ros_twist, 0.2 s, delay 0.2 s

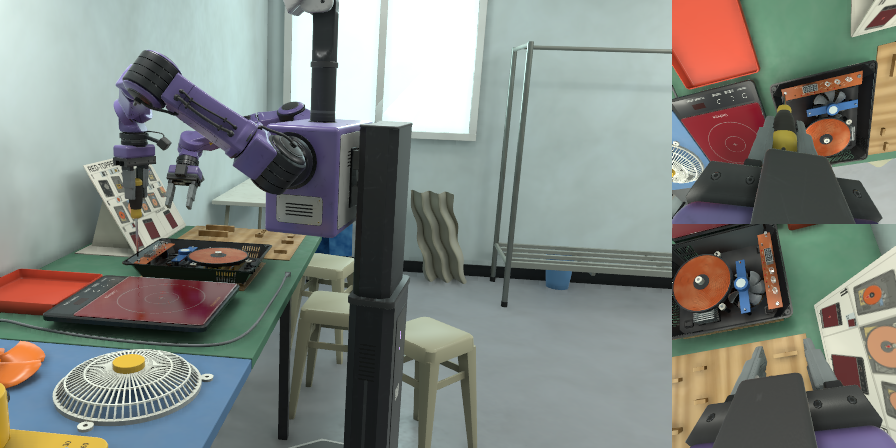R 569 -207 140, -10 57 -82, 98 18 0, 54. L 506 103 226, 0 0 -100, -23 -97 0, 29. Base. Camera -405 1426 510, 27 -94 -22, -96 -29 4

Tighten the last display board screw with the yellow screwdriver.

right_twist: {linear: {x: 0.000, y: 0.000, z: 0.000}, angular: {x: 0.00, y: 0.00, z: 0.00}}
right_gripper: {position: 0.054}
left_twist: {linear: {x: -0.001, y: -0.002, z: -0.006}, angular: {x: 0.00, y: -0.01, z: 1.74}}
left_gripper: {position: 0.000}
cmd_vel: {linear: {x: 0.000, y: 0.000}, angular: {z: 0.00}}
